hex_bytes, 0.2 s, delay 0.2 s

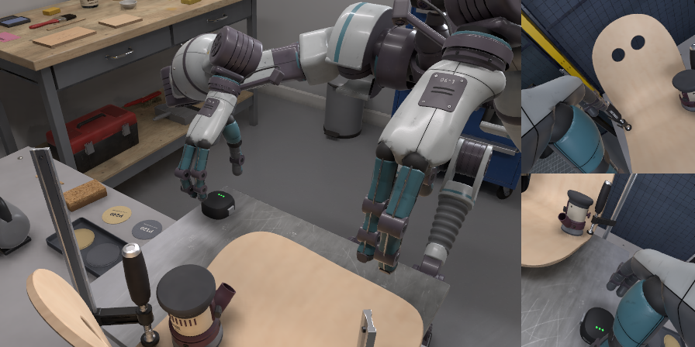R -88 535 785, 8 99 -10, -62 -3 -78, 90, tips 22 3 153, 30 113 155, 5 113 155. L 154 333 416, 0 100 0, 58 0 81, 119, tips 21 14 152, 30 -130 154, 6 -130 154. Camera 794, 0 55 83, 100 1 0

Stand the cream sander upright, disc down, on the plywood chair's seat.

8007FB8178167CA7E33DF8008008008008008008008008007FD800800800800800000800800800800800800800800800
